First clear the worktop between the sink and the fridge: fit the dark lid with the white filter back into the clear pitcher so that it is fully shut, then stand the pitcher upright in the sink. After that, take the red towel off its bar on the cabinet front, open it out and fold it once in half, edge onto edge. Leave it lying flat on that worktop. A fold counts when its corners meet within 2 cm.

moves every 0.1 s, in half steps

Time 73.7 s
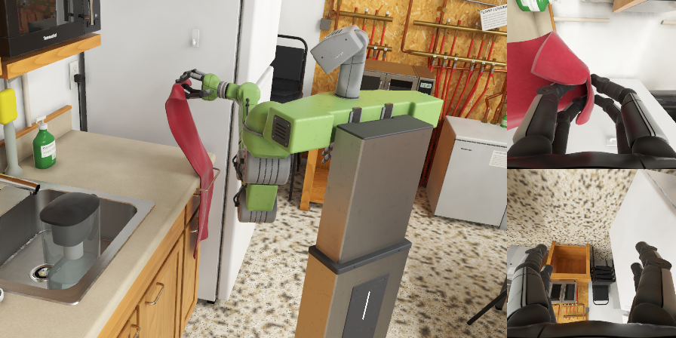C524 R610691713500583556400500501126t518426647i518574647m482574647r482426647e606690620 L450621690405499533501400500002t518502646i518484648m482496647r482509646e517656601

L406474513498506496500
L406472513
L406476513500504497500
L407476511500504497500
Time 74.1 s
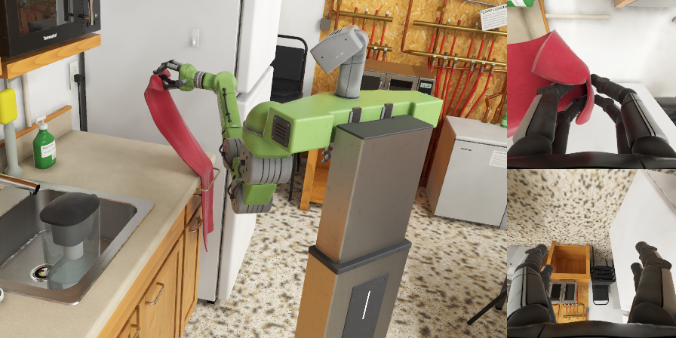C524 R610691713500583556400500501126t518426647i518574647m482574647r482426647e606690620 L427615694406502535498400500002t518502646i518484648m482496647r482509646e507650605

L407474511498504496500
L407474511498504496500
L407474511500506497500
L410478511500506497500
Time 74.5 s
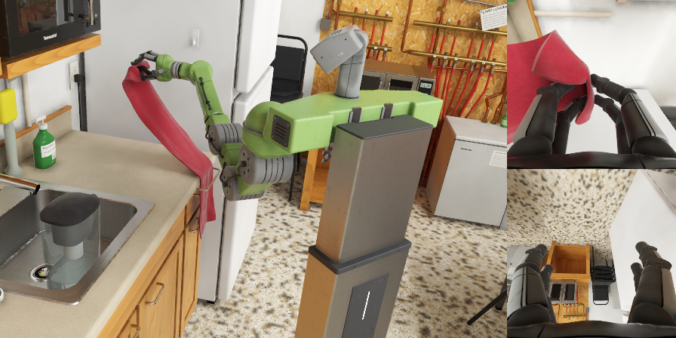C524 R610691713500583556400500501126t518426647i518574647m482574647r482426647e606690620 L407610697407504537496400501002t518502646i518484648m482496647r482509646e496640608

L413478511500504497500
L421480510500504497500
L428484508500504497500e454462514
L437488507498504499500e457474514
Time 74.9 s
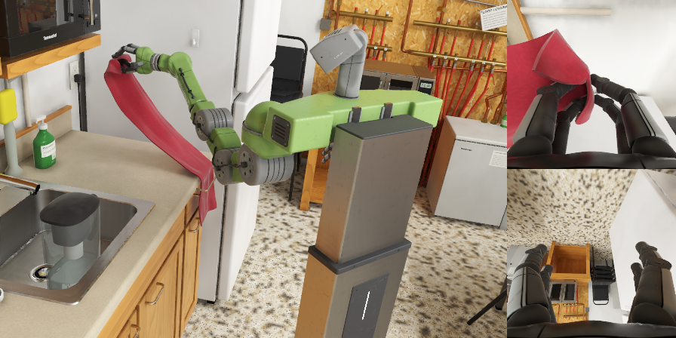C524 R610691713500583556400500501126t518426647i518574647m482574647r482426647e606690620 L390606699408506539495400502002t518502646i518484648m482496647r482509647e485630612

L444490505498504499500
L451494503500504497500
L459496502500504497500
L472496500e479480503
